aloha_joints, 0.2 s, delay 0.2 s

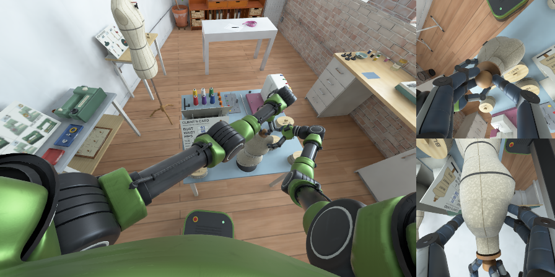R joints 31 29 59 64 -87 155, 588 -317 354, -17 80 -57, -98 -20 0, 72, tips 0 -46 145, 12 45 147, -12 40 147. L joints -44 63 30 -22 -96 -83, 581 -264 449, -18 -24 -95, 55 78 -30, 21, tips 0 19 145, 12 -18 146, -12 -20 146. Torso joints 845. Base. Camera 104 3 1096, 52 5 -85, 9 -100 0
[-0.771, 1.096, 0.516, -0.391, -1.673, -1.450, 0.17, 0.000, 0.019, 0.145, 0.012, -0.018, 0.146, -0.012, -0.020, 0.146, 0.547, 0.499, 1.031, 1.116, -1.511, 2.705, 0.57, 0.000, -0.046, 0.145, 0.012, 0.045, 0.147, -0.012, 0.040, 0.147, 0.845, 0.000, 0.000, 0.000]

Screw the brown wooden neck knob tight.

[-0.771, 1.102, 0.504, -0.229, -1.281, -2.512, 0.05, 0.000, 0.010, 0.142, 0.012, -0.011, 0.144, -0.012, -0.012, 0.144, 0.546, 0.498, 1.030, 1.117, -1.511, 2.702, 0.45, 0.000, -0.037, 0.145, 0.012, 0.036, 0.146, -0.012, 0.032, 0.146, 0.845, 0.000, 0.000, 0.000]
